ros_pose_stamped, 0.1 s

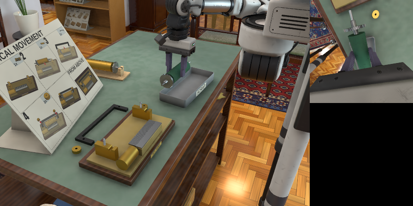R 511 -67 967, 0 1 -100, 100 -6 0, 41. Base. Camera 172 767 1391, 38 -76 -52, -89 -45 0
pose: {position: {x: 0.5107, y: -0.0670, z: 0.9673}, orientation: {x: -0.727, y: -0.686, z: -0.002, w: 0.002}}
gripper: {position: 0.0408}
base: {forward: 0.0000, left: 0.0000, turn_left: 0.000}

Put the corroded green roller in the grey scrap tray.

pose: {position: {x: 0.5092, y: -0.1249, z: 0.9642}, orientation: {x: -0.733, y: -0.680, z: -0.001, w: 0.000}}
gripper: {position: 0.0308}
